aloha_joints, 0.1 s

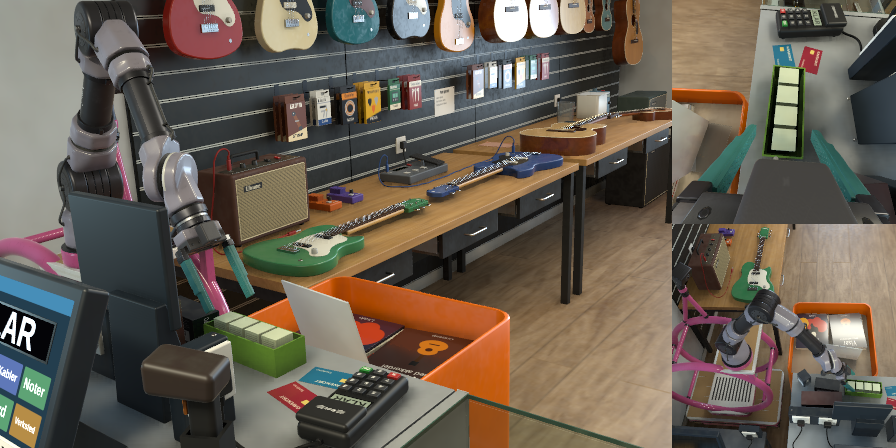R joints 14 30 -3 110 43 14 -60, 865 -252 1075, 54 -3 -84, -5 -100 0, 80. Camera 1819 -1070 1540, -62 73 -27, 77 63 -6
[0.241, 0.522, -0.054, 1.912, 0.755, 0.239, -1.047, 1.00]

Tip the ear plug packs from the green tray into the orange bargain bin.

[0.240, 0.522, -0.055, 1.912, 0.755, 0.240, -1.047, 1.00]
